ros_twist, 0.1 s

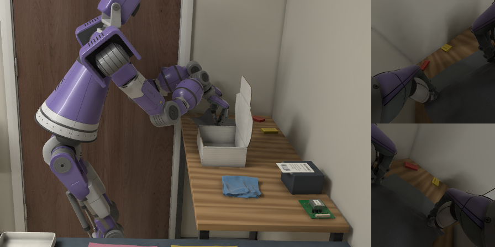R 556 59 58, -1 0 -100, 98 -18 -1, 0, tips 15 37 126, 21 51 126, 5 49 126, -12 47 122. L 586 229 60, 0 1 -100, -99 14 0, 0, tips 14 -46 123, 21 -50 125, 4 -48 124, -13 -47 122. Base. Camera -145 -1826 748, 26 91 -33, 96 -26 6

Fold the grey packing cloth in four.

right_twist: {linear: {x: -0.012, y: -0.005, z: 0.060}, angular: {x: -0.04, y: -0.08, z: 0.00}}
right_gripper: {position: 0.000}
right_thumb: {thumb_x: 0.000, thumb_y: 0.000, thumb_z: 0.000}
right_index: {index_x: 0.000, index_y: 0.000, index_z: 0.000}
right_middle: {middle_x: 0.000, middle_y: 0.000, middle_z: 0.000}
right_ring: {ring_x: 0.000, ring_y: 0.000, ring_z: 0.000}
left_twist: {linear: {x: -0.012, y: -0.005, z: 0.050}, angular: {x: -0.04, y: -0.08, z: 0.09}}
left_gripper: {position: 0.000}
left_thumb: {thumb_x: 0.000, thumb_y: 0.000, thumb_z: 0.000}
left_index: {index_x: 0.000, index_y: 0.000, index_z: 0.000}
left_middle: {middle_x: 0.000, middle_y: 0.000, middle_z: 0.000}
left_ring: {ring_x: 0.000, ring_y: 0.000, ring_z: 0.000}
cmd_vel: {linear: {x: 0.000, y: 0.000}, angular: {z: 0.00}}
